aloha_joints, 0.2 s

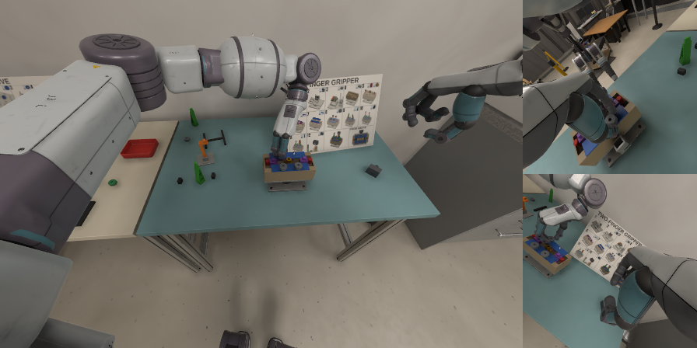R joints 124 77 -84 125 84 -66 25, 614 -298 300, 0 0 -100, 90 43 0, 13, tips 24 34 133, 26 82 135, 9 54 93. L joints 117 21 -100 78 123 -105 -126, 674 31 130, -2 1 -100, 100 -9 -2, 21, tips 22 -37 154, 34 -78 154, 8 -78 154. Torso joints 458. Base. Head 11 51. Camera 202 14 561, 62 12 -77, 18 -98 0
[2.037, 0.358, -1.744, 1.368, 2.151, -1.829, -2.192, 0.17, 0.022, -0.037, 0.154, 0.034, -0.078, 0.154, 0.008, -0.078, 0.154, 2.167, 1.344, -1.474, 2.183, 1.472, -1.160, 0.443, 0.11, 0.024, 0.034, 0.133, 0.026, 0.082, 0.135, 0.009, 0.054, 0.093, 0.458, 0.000, 0.000, 0.000, 0.185, 0.885]

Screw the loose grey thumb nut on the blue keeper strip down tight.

[2.022, 0.458, -1.715, 1.418, 2.240, -1.620, -1.850, 0.19, 0.022, -0.036, 0.153, 0.034, -0.081, 0.154, 0.008, -0.080, 0.154, 2.166, 1.342, -1.474, 2.185, 1.469, -1.162, 0.447, 0.12, 0.024, 0.034, 0.133, 0.025, 0.082, 0.135, 0.009, 0.054, 0.093, 0.459, 0.000, 0.000, 0.000, 0.185, 0.885]
